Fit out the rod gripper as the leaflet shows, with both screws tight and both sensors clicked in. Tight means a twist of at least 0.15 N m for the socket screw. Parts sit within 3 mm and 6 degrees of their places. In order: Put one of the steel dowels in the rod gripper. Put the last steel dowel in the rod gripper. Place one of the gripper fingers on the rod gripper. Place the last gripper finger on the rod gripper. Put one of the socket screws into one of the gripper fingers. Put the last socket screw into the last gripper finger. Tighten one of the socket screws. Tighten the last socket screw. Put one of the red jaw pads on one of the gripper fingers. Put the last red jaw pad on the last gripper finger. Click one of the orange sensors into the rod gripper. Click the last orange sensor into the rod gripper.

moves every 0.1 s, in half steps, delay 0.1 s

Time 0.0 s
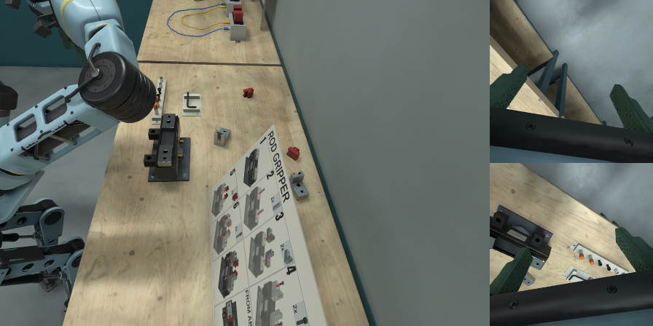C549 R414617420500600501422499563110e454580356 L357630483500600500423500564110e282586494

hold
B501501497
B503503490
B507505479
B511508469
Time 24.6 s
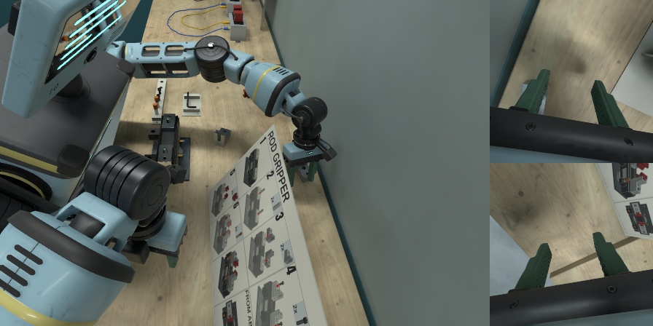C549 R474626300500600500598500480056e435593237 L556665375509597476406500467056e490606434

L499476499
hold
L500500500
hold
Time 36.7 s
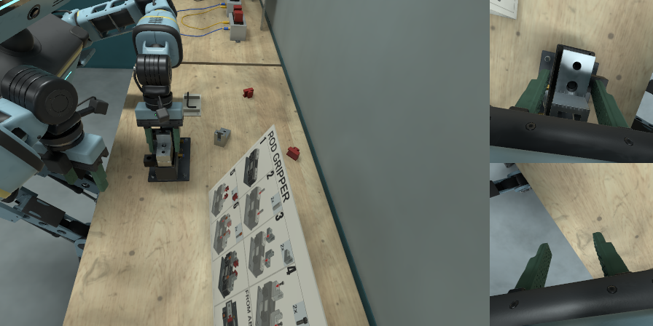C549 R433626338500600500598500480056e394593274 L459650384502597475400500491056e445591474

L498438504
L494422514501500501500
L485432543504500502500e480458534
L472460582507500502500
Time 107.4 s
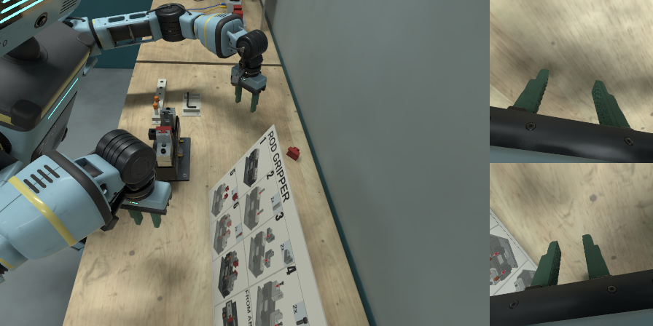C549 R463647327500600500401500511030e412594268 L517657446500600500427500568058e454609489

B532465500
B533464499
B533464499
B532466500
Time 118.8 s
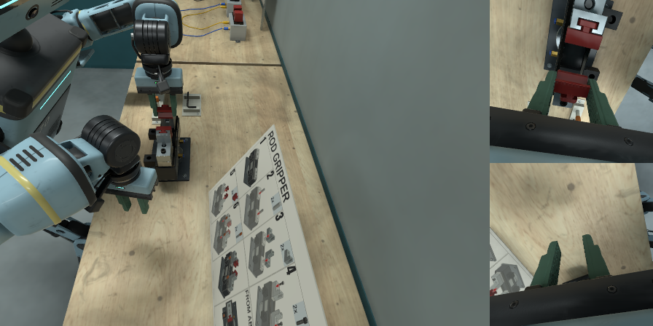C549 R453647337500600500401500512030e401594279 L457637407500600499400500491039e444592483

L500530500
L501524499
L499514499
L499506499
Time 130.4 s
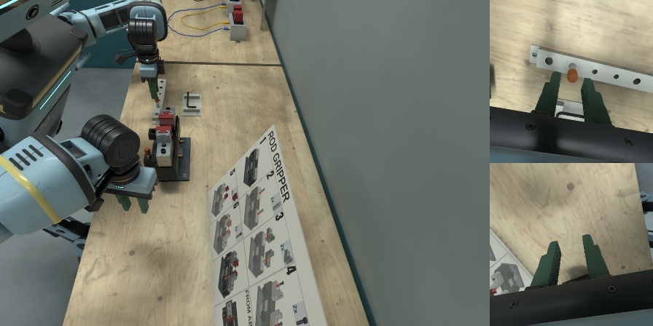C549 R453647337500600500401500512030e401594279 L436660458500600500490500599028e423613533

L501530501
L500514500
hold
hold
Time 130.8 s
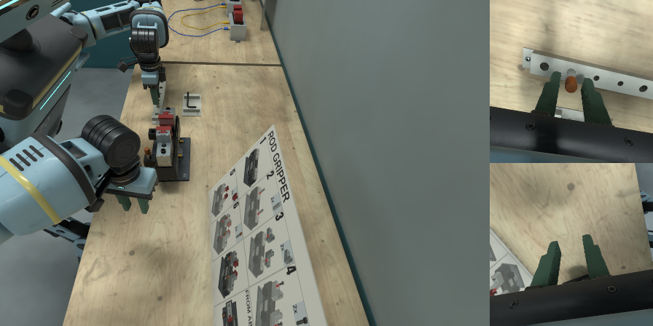C549 R453647337500600500401500512030e401594279 L436665458500600500490500599028e423617534

hold
L500498500500500500472
hold
L500500500
hold
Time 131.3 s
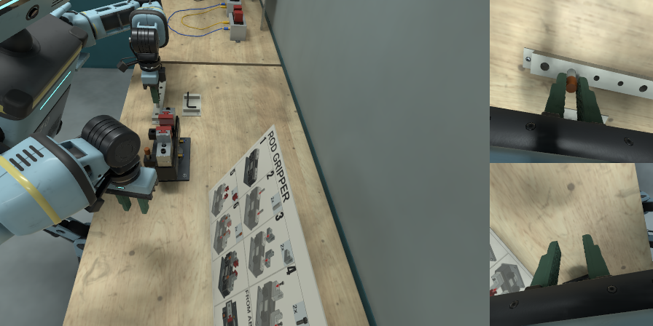C549 R453647337500600500401500512030e401594279 L436665458500600500490500599014e423617534

L500490500
L500472500
L500454497
L501442489500504500500
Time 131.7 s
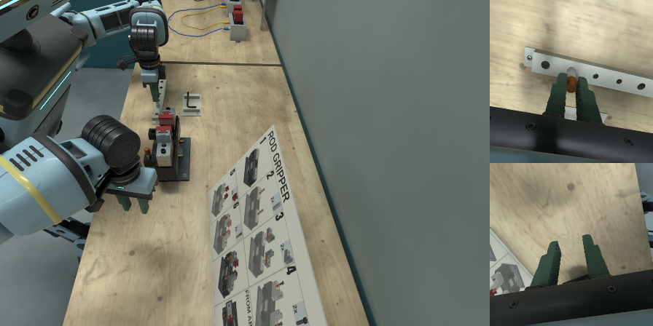C549 R453647337500600500401500512030e401594279 L436662458500600500490500599013e423616534

Re499500499 L505438466500508500500e526462469
L509438435500514500500e547454439
L513446410500518500500
L517458396500518500500
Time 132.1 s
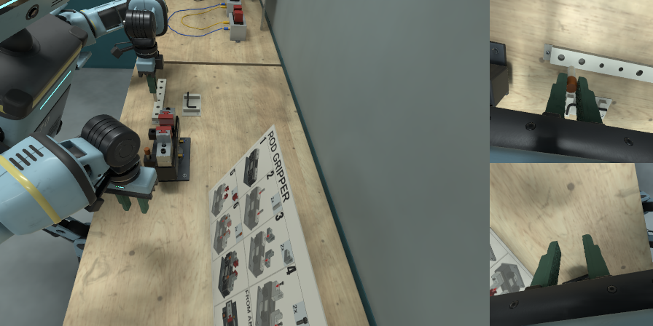C549 R453647337500600500401500512030e402594279 L438649451500600500496500600013e429608526

L517470393500516500500
L515480395499516499500e545480398
L515488400499516499500e533480405
L515496409499516499500
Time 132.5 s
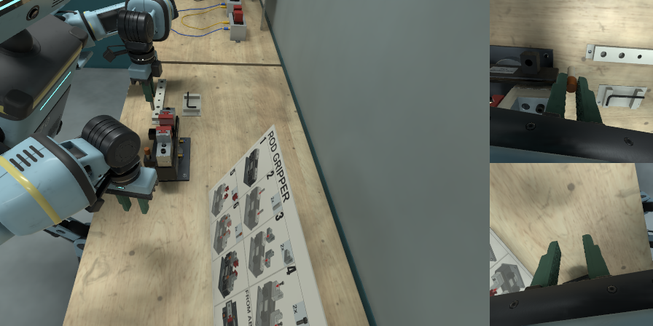C549 R453647337500600500401500512030e402594279 L441642428500600501509499600013e441602504

L511508428497512500500
L506524459499508501500
L505526485
hold
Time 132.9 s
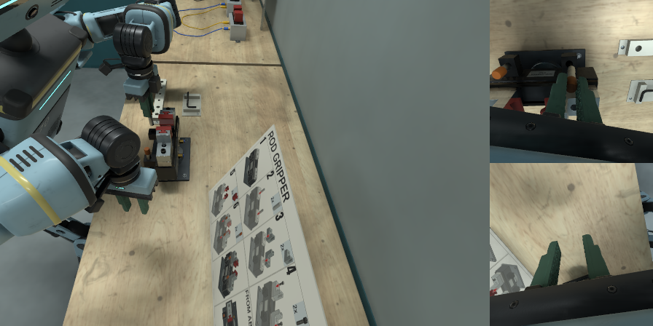C549 R453647337500600500401500512030e402594279 L443644413500600500518500598013e446602489

hold
hold
L497512500
L497522500500498500500
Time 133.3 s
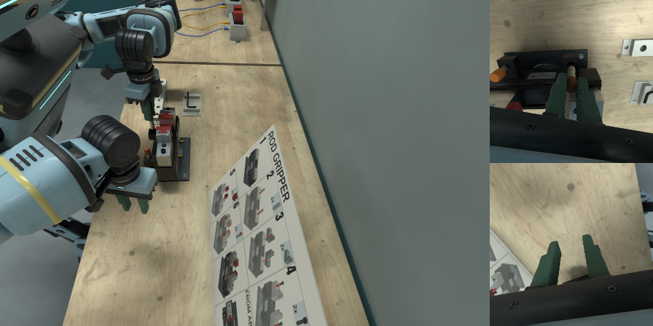C549 R453647337500600500401500512030e401594279 L444645413500600500518500598013e446603489

L499520499500484500500
L500512500500470500500
L500510500500464500500
L500512500500464500500
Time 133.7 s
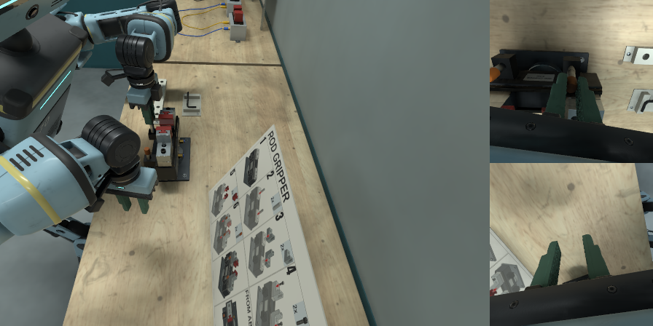C549 R453647337500600500401500512030e401594279 L443649412500600500507500600013e446605489

L500516500500478500500
L500520500
L500520500
L500518500
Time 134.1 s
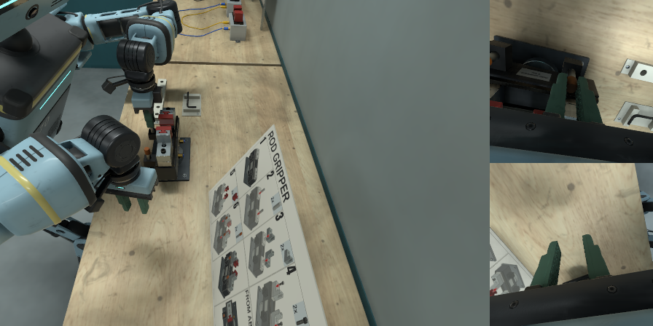C549 R453647337500600500401500512030e401594279 L443652412500600500490500600013e446606489

L500518500e500500503
L500524500e500502503
Le501510501
hold
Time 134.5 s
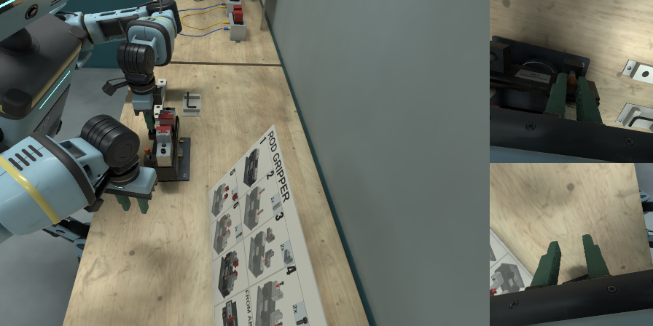C549 R453647337500600500401500512030e402594279 L443653412500600500490500599013e446605490

hold
hold
L500512500
L500504500
L500498500
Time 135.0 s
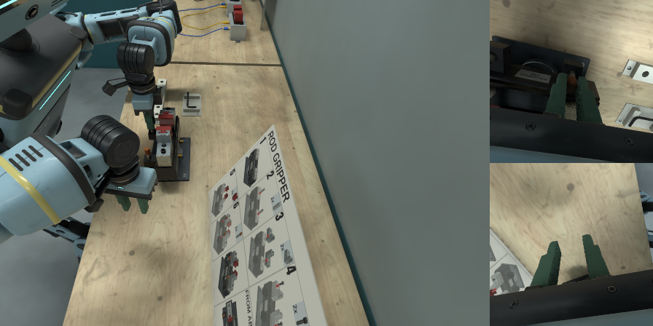C549 R453647337500600500401500512030e401594279 L443653412500600500490500599013e446606489

L500494500
hold
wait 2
L500494500500498500517
hold
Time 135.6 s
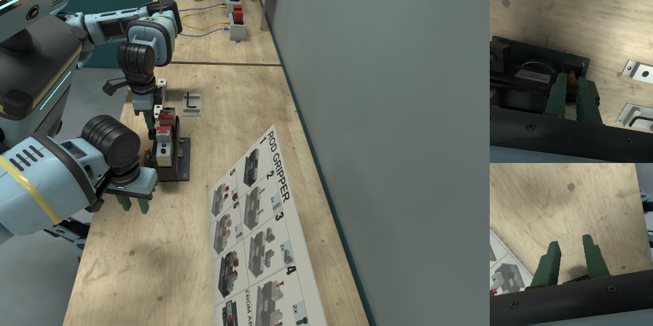C549 R453647337500600500401500512030e401594279 L443653412500600500490500600014e446606490

hold
hold
L499490501
L499470501
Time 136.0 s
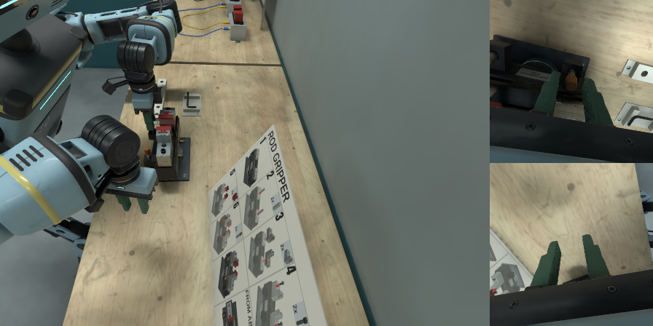C549 R453647337500600500401500512030e401594279 L443652413500600500489500599030e446605490

L499446514
L498428537
L498422564
L497424586e461448579
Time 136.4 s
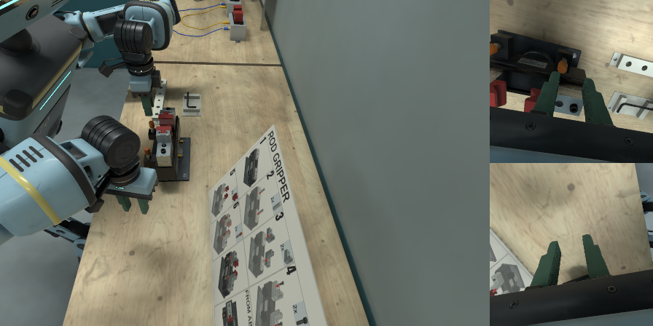C549 R453647337500600500401500512030e401594279 L443640418500600500489500599030e445600492

L495432599e450450591
L493440600e449468589
L496460585e451478577
L497484562e459484556
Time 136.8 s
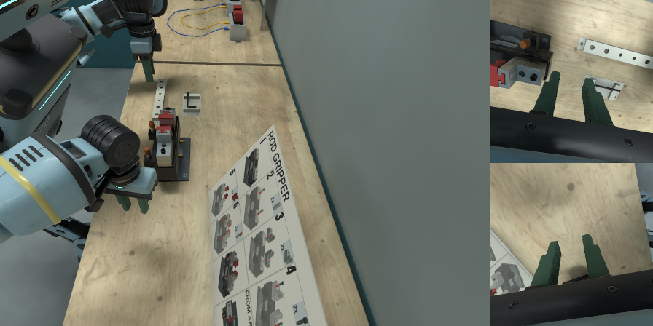C549 R453647337500600500401500512030e401594279 L442626438500600499489501599030e435592511

L499500538e477498534
Le492502515
hold
L500502500
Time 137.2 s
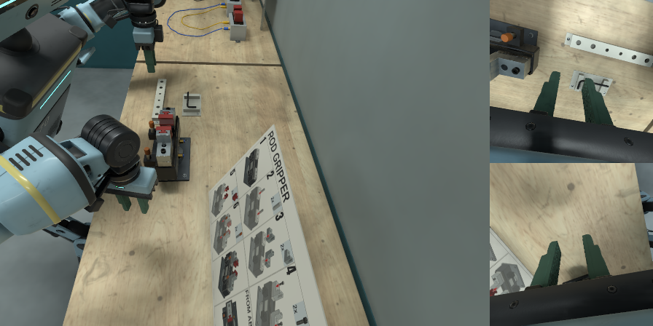C549 R453647337500600500401500512030e401594279 L442625445500600500489500599030e429590519

hold
L500500500
hold
hold
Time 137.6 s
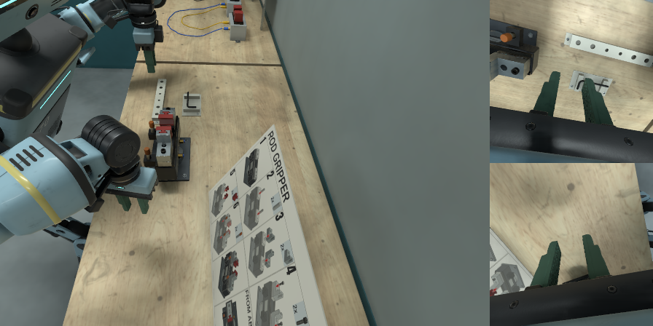C549 R453647337500600500401500512030e401594279 L442625445500600500489500599030e429590519

hold
hold
hold
hold
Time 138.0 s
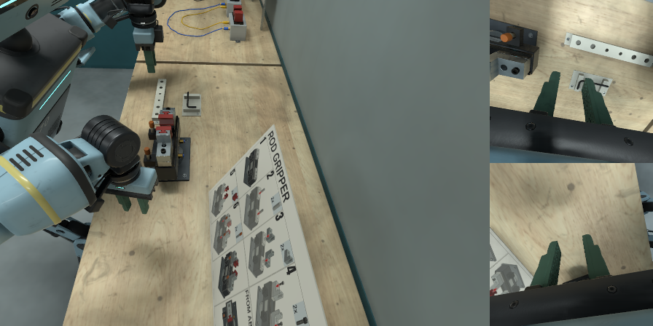C549 R453647337500600500401500512030e401594279 L442625445500600500489500599030e429590519

done
